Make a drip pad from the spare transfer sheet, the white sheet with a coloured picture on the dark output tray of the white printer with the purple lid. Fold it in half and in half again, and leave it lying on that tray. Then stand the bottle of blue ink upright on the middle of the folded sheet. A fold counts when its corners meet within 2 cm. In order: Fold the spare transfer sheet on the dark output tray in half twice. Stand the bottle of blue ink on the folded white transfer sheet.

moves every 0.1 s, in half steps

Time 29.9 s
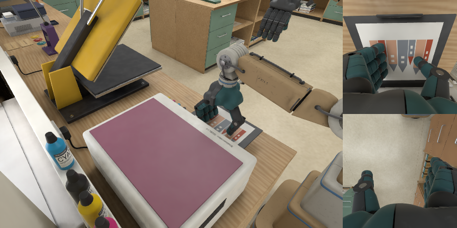C542 R638596524500600500426500432156t500404681i543593684m514593684r486593684l457593684e700548470 L547636393500600500567500426080t500555680i543449683m514449683r486449683l457449683e605575332

hold
Lt500495500i500505500m500505500r500505500l500505500
Lt500489500i500511500m500511500r500511500l500511500
L506504499t500488500i500512500m500512500r500512500l500512500
L505504497t500488500i500512500m500512500r500512500l500512500
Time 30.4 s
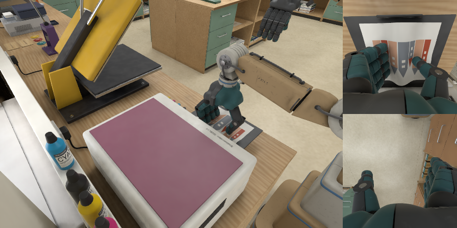C542 R638596524500600500426500433156t500404681i543593684m514593684r486593684l457593684e700548470 L547636393500600500567500426065t500548680i543458683m514458683r486458683l457458683e605575332

L505502497t500488500i500505500m500505500r500505500l500505500
Lt500490500i500505500m500505500r500505500l500505500
Lt500495500i500505500m500505500r500505500l500505500
Lt500495500
Lt500495499i500502500m500502500r500502500l500502500
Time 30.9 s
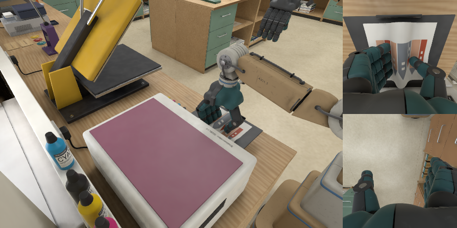C542 R638596524500600500426500432156t500404681i543593684m514593684r486593684l457593684e700548470 L547636393500600500567499426050t500541680i543465683m514465683r486465683l457465683e605575332

Lt500484497i500505499m500505499r500505499l500505499
Lt500475493i500509498m500509498r500509498l500509498
Li500509498m500509498r500509498l500509498
Lt500486497i500507499m500507499r500507499l500507499
Lt500497500i500504500m500504500r500504500l500504500
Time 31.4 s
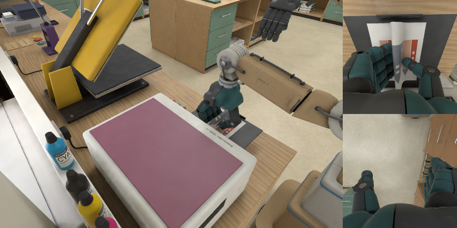C542 R638596524500600500426500432156t500404681i543593684m514593684r486593684l457593684e700548470 L547637393500600500567500426019t500519675i543474682m514474682r486474682l457474682e605575332

Lt500503503i500502501m500502501r500502501l500502501
Lt500505503
Lt500505503
Lt500505502
Lt500504502i500500501m500500501r500500501l500500501
Lt500504502
Lt500501501i500501501m500501501r500501501l500501501
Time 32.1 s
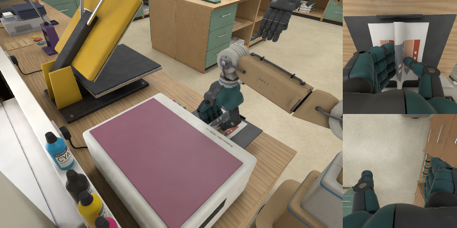C542 R638596524500600500426500432156t500404681i543593684m514593684r486593684l457593684e700548470 L547636393500600500567500426023t500525679i543476683m514476683r486476683l457476683e605575332

L505500497t500492497i500505499m500505499r500505499l500505499
L505496497t500481492i500510497m500510497r500510497l500510497
L505490497t500475489i500512496m500512496r500512496l500512496
L504482499i500510497m500510497r500510497l500510497
L504474499t500486494i500507498m500507498r500507498l500507498
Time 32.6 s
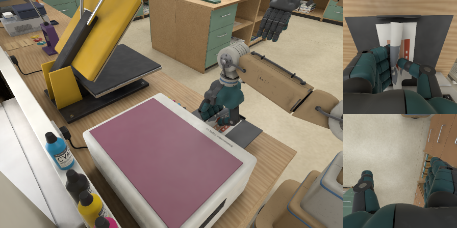C542 R638596524500600500426500432156t500404681i543593684m514593684r486593684l457593684e700548470 L548634392500600500567500426000t500506672i543487680m514487680r486487680l457487680e605575331

L504468499t500494499i500504500m500504500r500504500l500504500
L502466500t500498501i500503500m500503500r500503500l500503500
L502468500t500500502i500502501m500502501r500502501l500502501
L504468499t500502503i500501501m500501501r500501501l500501501
L504466499t500505504i500500501m500500501r500500501l500500501
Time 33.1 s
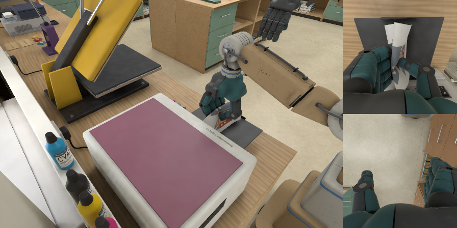C542 R638596524500600500426500433156t500404681i543593684m514593684r486593684l457593684e700548470 L548626392500600500567500426000t500508674i543487682m514487682r486487682l457487682e603573330

L502466500t500506504
L502470500500496500500t500506504
L506480501500474502500t500505503i500500501m500500501r500500501l500500501
L509488504501450504500t500505502i500499501m500499501r500499501l500499501
L511494504501440506500
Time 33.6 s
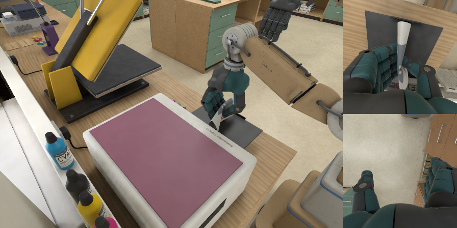C542 R638596524500600500426500432156t500404681i543593684m514593684r486593684l457593684e700548470 L548621393498600501584502446002t500514679i543486683m514486683r486486683l457486683e602573330

L511494504501440506500t500503501
L506494501502442508500
L504492499502442510500t500502501
L501494496499442515500
L498494492498442517500
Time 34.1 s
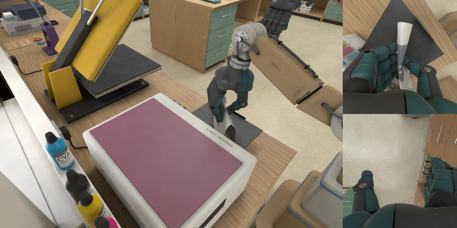C542 R638596524500600500426500432156t500404681i543593684m514593684r486593684l457593684e700548470 L548621393488599497599512500005t500517679i543486683m514486683r486486683l457486683e606576330

L494494489496442519500
L491494488493444524500
L489496488491446526500
L487496488491448526500
L487496486489448527500
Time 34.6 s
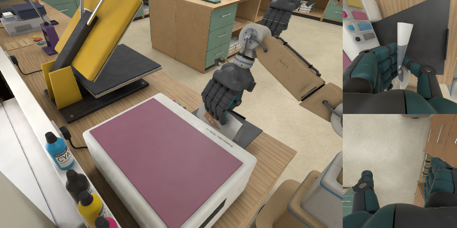C542 R638596524500600500426500432156t500404681i543593684m514593684r486593684l457593684e700548470 L544620389471594480580535548005t500517680i543486683m514486683r486486683l457486683e612579337

L487496486489450525500
L492494491493470516500
hold
hold
L503498497500500500500
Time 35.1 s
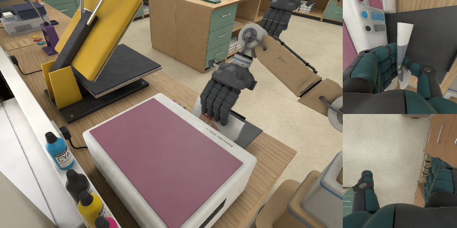C542 R638596524500600500426500432156t500404681i543593684m514593684r486593684l457593684e700548470 L542620387468590471567544560005t500517680i543486683m514486683r486486683l457486683e614579342

hold
hold
hold
L515508513
L528522525
L535528527
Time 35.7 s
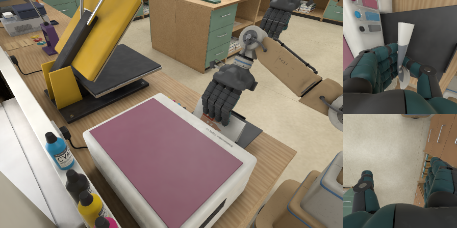C542 R638596524500600500426500432156t500404681i543593684m514593684r486593684l457593684e700548470 L545623390468590470567544561005t500517680i543486683m514486683r486486683l457486683e617580345

L532526526
L529526522
L527526521502500500500
L527526519
L524522515502500498500
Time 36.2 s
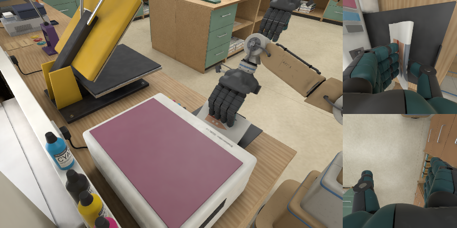C542 R638596524500600500426500432156t500404681i543593684m514593684r486593684l457593684e700548470 L552630396468590471567543561005t500517680i543486683m514486683r486486683l457486683e624582350

L516512509
L507502503502500500500
hold
hold
hold
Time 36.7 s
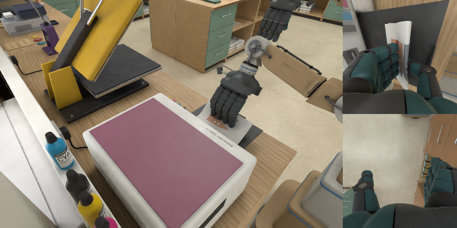C542 R638596524500600500426500432156t500404681i543593684m514593684r486593684l457593684e700548470 L554633398469591471567542561005t500517680i543486683m514486683r486486683l457486683e625582351

hold
hold
L501496496
hold
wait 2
L507494503503500495500t500503501i500497501m500497501r500497501l500497501
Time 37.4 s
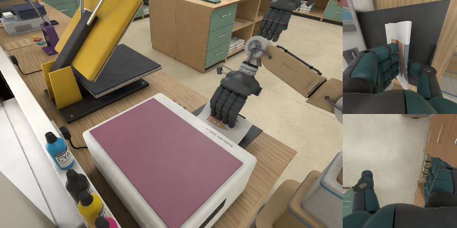C542 R638596524500600500426500432156t500404681i543593684m514593684r486593684l457593684e700548470 L554633398470591472567542561005t500517680i543486683m514486683r486486683l457486683e625582351

L512490508509500492500t500514501i500487501m500487501r500487501l500487501
L512486510512500489500t500524501i500477501m500477501r500477501l500477501
L514484507512500487500t500526500i500482500m500482500r500482500l500482500
L514478509513500485500i500482499m500482499r500482499l500482499
L515476511517500482500i500490499m500490499r500490499l500490499
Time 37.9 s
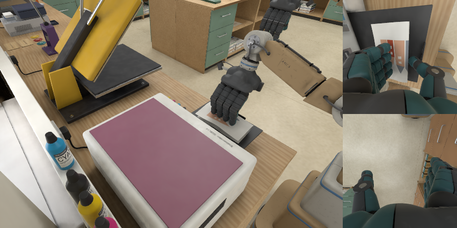C542 R638596524500600500426500432156t500404681i543593684m514593684r486593684l457593684e700548470 L558629401480596482571526565053t500541681i543462684m514462684r486462684l457462684e621581348

L510472508523500483500
L507470505527500484500
L508468498530502485500
L508464498532502485500
L511458504529500483500
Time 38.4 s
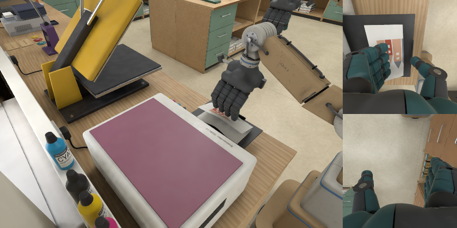C542 R638596524500600500426500433156t500404681i543593684m514593684r486593684l457593684e700548470 L560621403494599508574499568061t500545680i543458683m514458683r486458683l457458683e613580335

L514456509525502484500
L512470508514502489500
L505488503505500495500
hold
hold
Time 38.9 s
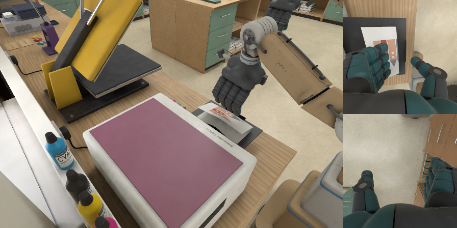C542 R638596524500600500426500432156t500404681i543593684m514593684r486593684l457593684e700548470 L561617405501598517574488566062t500545680i543458683m514458683r486458683l457458683e608577329

hold
hold
L499508535491498498500
L496524568485496495500
L498536578482498494500
L501546563485498497500
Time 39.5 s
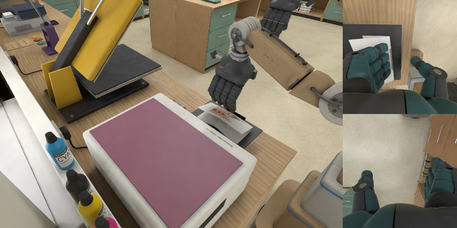C542 R638596524500600500426500432156t500404681i543593684m514593684r486593684l457593684e700548470 L560622415505600508572491569062t500545680i543458683m514458683r486458683l457458683e608574346

L503556534492498500500
L505564505
L505554493
L503536493
L502516498
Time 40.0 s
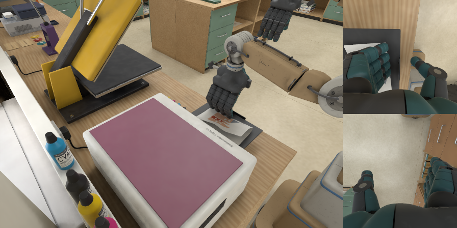C542 R639596524500600500426500433156t500404681i543593684m514593684r486593684l457593684e700548470 L560636420504600504572494570061t500545680i543459683m514459683r486459683l457459683e610574352

L504506499
L504478499
L507450496i500498501m500498501r500499501l500498501
L520442479i500499500m500499500l500499500
L537456461
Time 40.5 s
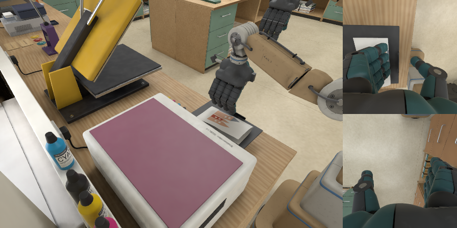C542 R638596524500600500426500432156t500404681i543593684m514593684r486593684l457593684e700548470 L563627417505600504571494570062t500545680i543457684m514457684r486457684l457457684e611575350

L550476446
L555494441
L550514448
L541530461
L524542478
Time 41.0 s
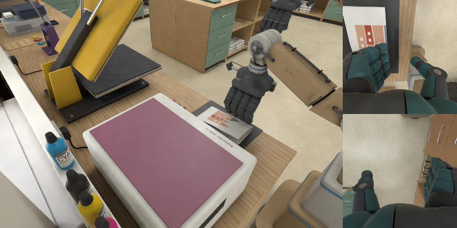C542 R638596524500600500426500433156t500404681i543593684m514593684r486593684l457593684e700548470 L575630405505600505571493570062t500545680i543457684m514457684r486457684l457457684e621583338

L510548492
L503538497
L502518500
L504498499
L502478498
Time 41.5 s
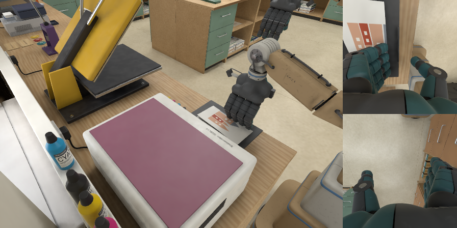C542 R638596524500600500426500432156t500404681i543593684m514593684r486593684l457593684e700547470 L576635404505600504571494570062t500545680i543458683m514458683r486458683l457458683e624584338

L500450498
L502436498
L503456497
L503482497
hold
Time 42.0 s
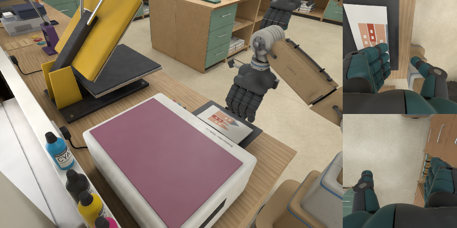C542 R638596524500600500426500432156t500404681i543593684m514593684r486593684l457593684e700548470 L575626404505600505571493570062t500545680i543458683m514458683r486458683l457458683e620583337

hold
hold
hold
L489498494500530502500t500506500i500494500m500494500r500494500l500494500
L476500491501560504500t500511500i500489500m500489500r500489500l500489500
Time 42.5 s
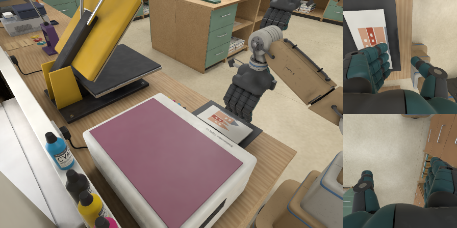C542 R638596524500600500426500432156t500404681i543593684m514593684r486593684l457593684e700548470 L574626404505600504578494563063t500546680i543457683m514457683r486457683l457457683e619583337

L469498490501568504500t500517500i500484500m500484500r500484500l500484500
L472498492500568502500t500519500i500482500m500482500r500482500l500482500
L473498489501568504500t500520500i500482500m500482500r500482500l500482500
L475496489501568504500
L474496491501568504500
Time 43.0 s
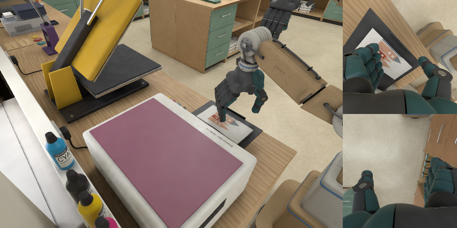C542 R638596524500600500426500432156t500404681i543593684m514593684r486593684l457593684e700548470 L565626401504600501600496494111t500569681i543432684m514432684r486432684l457432684e613580336

L472496492499568504500
L473498489499568504500
L473498489501568504500
L473498489501568504500
L476496491501562506500
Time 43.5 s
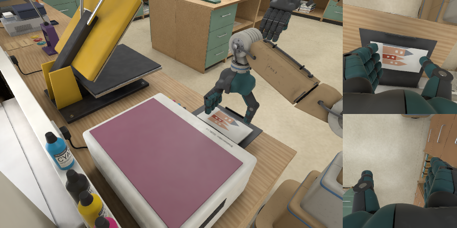C542 R638596524500600500426500432156t500404681i543593684m514593684r486593684l457593684e700548470 L556627399501600500575499434115t500572681i543431684m514431684r486431684l457431684e608577336

L486496493501538504500
hold
hold
hold
hold
hold
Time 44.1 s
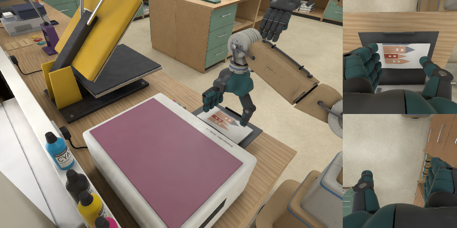C542 R638596524500600500426500432156t500404681i543593684m514593684r486593684l457593684e700548470 L555627398500600500568500426115t500572681i543431683m514431683r486431683l457431683e607576335

L504496501
hold
hold
hold
L503518495500502500500
L505540493500504500500
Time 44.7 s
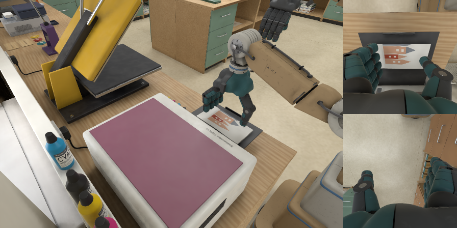C542 R638596524500600500426500432156t500404681i543593684m514593684r486593684l457593684e700548470 L555629398500600500567500426115t500572681i543431683m514431683r486431683l457431683e608577335

L505540493
L503528497500502502500
L504522499
L504516499
L505508497
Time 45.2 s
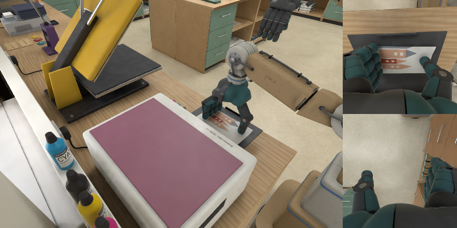C542 R638596524500600500426500432156t500404681i543593684m514593684r486593684l457593684e700548470 L555637398500600500566500425116t500572680i543431683m514431683r486431683l457431683e610578335

hold
L503508497
hold
Lt500497500i500503500m500503500r500503500l500503500
Lt500492500i500509500m500509500r500509500l500509500
Lt500488500i500512500m500512500r500512500l500512500
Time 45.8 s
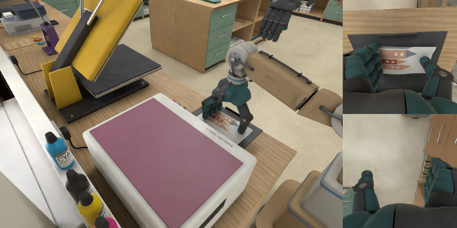C542 R638596524500600500426500432156t500404681i543593684m514593684r486593684l457593684e700547470 L555637398500600500566500425114t500572680i543432683m514432683r486432683l457432683e610578335

L505508497t500487500i500513500m500513500r500513500l500513500
Lt500487500i500506500m500506500r500506500l500506500
L505506495t500494500i500506500m500506500r500506500l500506500
L503506495t500493500i500505500m500505500r500505500l500505500
Lt500493500
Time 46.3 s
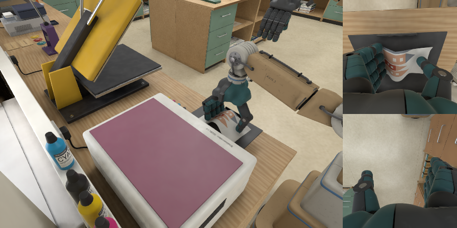C542 R638596524500600500426500432156t500404681i543593684m514593684r486593684l457593684e700547470 L555637398500600500566500425094t500563680i543443683m514443683r486443683l457443683e610578335

Lt500487500i500504500m500504500r500504500l500504500
Lt500476499i500509500m500509500r500509500l500509500
Lt500473498i500511500m500511500r500511500l500511500
Lt500481499
Lt500488499i500509500m500509500r500509500l500509500
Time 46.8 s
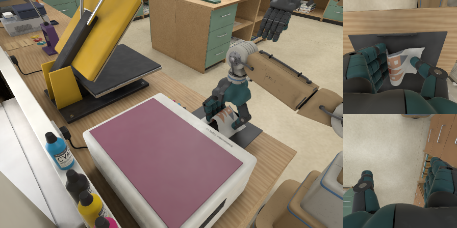C542 R638596524500600500426500432156t500404681i543593684m514593684r486593684l457593684e700547470 L555636398500600500566501425062t500541679i543454683m514454683r486454683l457454683e610578335

Lt500494500i500508500m500508500r500508500l500508500
R503496497 L505506495t500498501
Li500505500m500505500r500505500l500505500
Lt500501501i500504500m500504500r500504500l500504500
hold
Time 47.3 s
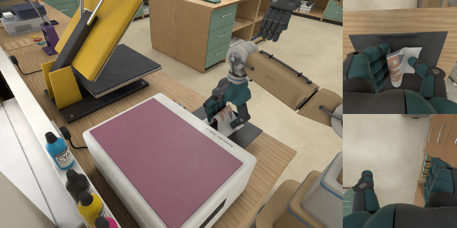C542 R638596524500600500426500432156t500404681i543593684m514593684r486593684l457593684e700548470 L555636398499600500566501425049t500537679i543462683m514462683r486462683l457462683e610578335

L505504495t500498501i500504500m500504500r500504500l500504500
L505496495t500488498i500507499m500507499r500507499l500507499
L505486495t500478494i500512498m500512498r500512498l500512498
L503476497t500474491i500513497m500513497r500513497l500513497
L504470499t500477492i500512498m500512498r500512498l500512498
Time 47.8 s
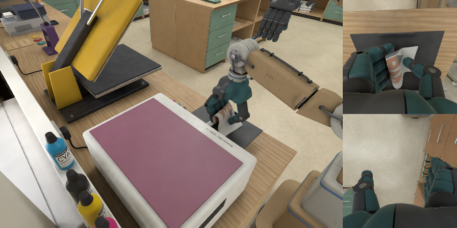C542 R638596524500600500426500432156t500404681i543593684m514593684r486593684l457593684e700548470 L555634398500600500566500425024t500522676i543473682m514473682r486473682l457473682e610578335

L502468502t500483494i500510498m500510498r500510498l500510498
L502468500t500489497i500509499m500509499r500509499l500509499
L502470500t500492498i500508499m500508499r500508499l500508499
L498470500502500502500t500494499i500507499m500507499r500507499l500507499
L493472506515500511500t500494500i500506500m500506500r500506500l500506500
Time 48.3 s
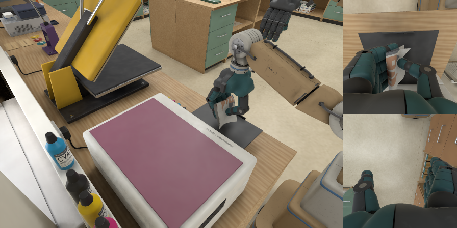C542 R638596524500600500426500432156t500404681i543593684m514593684r486593684l457593684e700548470 L554626398498600502566503425000t500506671i543486680m514486680r486486680l457486680e608577334

L490476510525498523500t500495500
L486488511533498530500t500496500
L481496516535500531500t500499501i500503500m500503500r500503500l500503500
L477500517535498531500t500502502i500502500m500502500r500502500l500502500
L476500520535498531500t500505504i500500501m500500501r500500501l500500501
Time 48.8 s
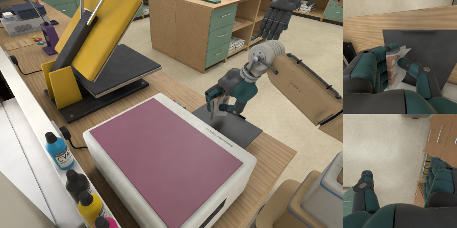C542 R638596524500600500426500433156t500404681i543593684m514593684r486593684l457593684e700548470 L548624403471590532561543433000t500507674i543487682m514487682r486487682l457487682e616582319

L476502520536498533500t500507505
L479500517533498530500t500507504i500499501m500499501r500499501l500499501
L491498508520500518500t500506503
Lt500505503
Lt500504502
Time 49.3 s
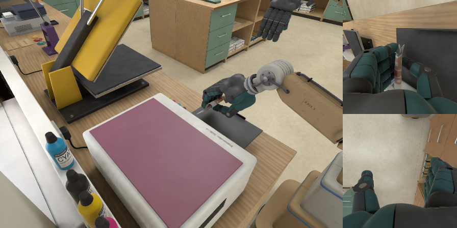C542 R638596524500600500426500432156t500404681i543593684m514593684r486593684l457593684e700548470 L544624406457577547552564443003t500515678i543486683m514486683r486486683l457486683e625585311

Lt500504502i500499501m500499501r500499501l500499501
L502498500
hold
hold
Li500501500m500501500r500501500l500501500
hold
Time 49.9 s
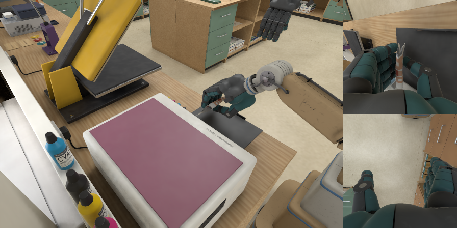C542 R638596524500600500426500432156t500404681i543593684m514593684r486593684l457593684e700548470 L544624406457577547552564443007t500518680i543485684m514485684r486485684l457485684e625585311

L510498492502500502500
L526502476505500505500
L534510466506500507500
L530516469
L524524477
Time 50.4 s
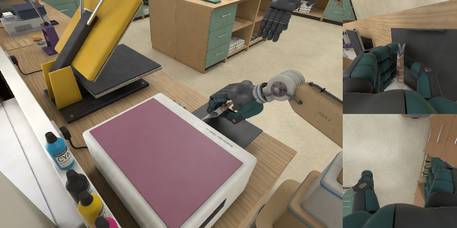C542 R638596524500600500426500433156t500404681i543593684m514593684r486593684l457593684e700548470 L549627401454574550550568445007t500518680i543485683m514485683r486485683l457485683e633586304

L519530482
L514524487500500498500
hold
hold
L504496499
L504496499
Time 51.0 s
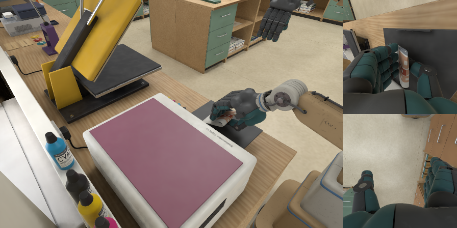C542 R638596524500600500426500432156t500404681i543593684m514593684r486593684l457593684e700547470 L552632398455574550550567445007t500518680i543485683m514485683r486485683l457485683e637587302

L505494497495500497500t500503500i500497500m500497500r500497500l500497500
L509488494488500490500t500514501i500486501m500486501r500486501l500486501
L510484492483500485500t500526501i500477501m500477501r500477501l500477501
L510484492480500482500t500528500i500473500m500473500r500473500l500473500
L512484491479500480500i500481499m500481499r500481499l500481499
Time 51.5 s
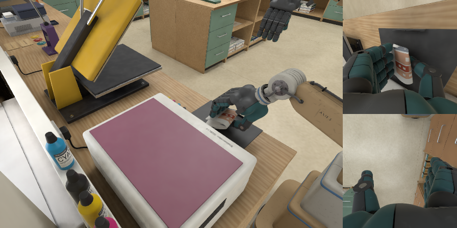C542 R638596524500600500426500432156t500404681i543593684m514593684r486593684l457593684e700547470 L554630396463583541556555438044t500535681i543466685m514466685r486466685l457466685e631586305

L514480491477500478500i500489499m500489499r500489499l500489499
L512472489475500477500
L510466492476500474500
L509460492480500472500
L507450492481502469500
